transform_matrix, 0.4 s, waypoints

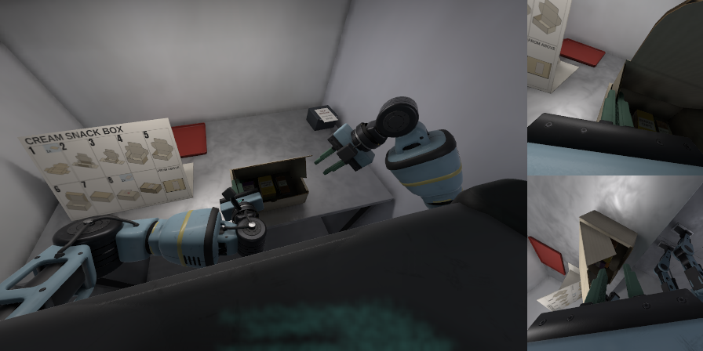R 421 -274 206, 22 45 -87, -76 -49 -44, 29. L 467 -12 139, 96 5 -27, 7 -99 7, 2. Base. Head -14 52. Camera 128 -18 601, 60 -15 -79, -24 -97 0
right matrix: 0.618 -0.755 0.219 0.421 -0.752 -0.485 0.447 -0.274 -0.231 -0.440 -0.868 0.206; gripper: 0.029
left matrix: 0.265 0.074 0.961 0.467 0.090 -0.995 0.052 -0.012 0.960 0.073 -0.270 0.139; gripper: 0.002
base: 0.000 0.000 0.000
head: -0.243 0.907

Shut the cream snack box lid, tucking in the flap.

right matrix: 0.660 -0.752 -0.002 0.437 -0.258 -0.229 0.939 -0.273 -0.706 -0.619 -0.345 0.220
left matrix: 0.275 0.077 0.958 0.467 0.088 -0.995 0.054 -0.012 0.957 0.069 -0.281 0.137; gripper: 0.000
head: -0.242 0.907
